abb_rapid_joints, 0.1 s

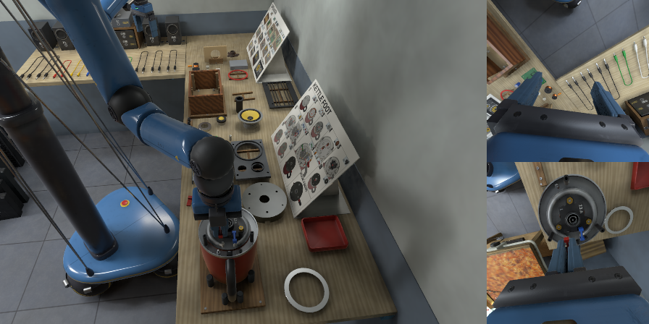R joints 91 27 79 0 -106 38, 66 -726 253, 1 0 -100, 77 -64 1, 9. L joints 12 18 97 0 -114 -3, 515 309 273, 0 0 -100, -16 99 0, 94. Torso joints 827. Base. Camera -160 -1035 841, 49 51 -70, 72 -69 0
T_ROB_R: MoveAbsJ [91.1,26.7,79.3,0.2,-106.2,38.5], vmax, fine, tool0;
T_ROB_R: g_MoveTo 8.8;
T_ROB_L: MoveAbsJ [12.0,17.7,96.6,0.0,-114.4,-2.8], vmax, fine, tool0;
T_ROB_L: g_MoveTo 94.0;
Set_torso [826.6];
Set_base [0.0,0.0,0.0];

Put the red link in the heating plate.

T_ROB_R: MoveAbsJ [91.1,26.6,79.0,0.3,-105.7,38.4], vmax, fine, tool0;
T_ROB_R: g_MoveTo 0.0;
T_ROB_L: MoveAbsJ [12.1,17.5,97.1,0.1,-114.6,-2.9], vmax, fine, tool0;
Set_base [0.5,-0.1,0.0];
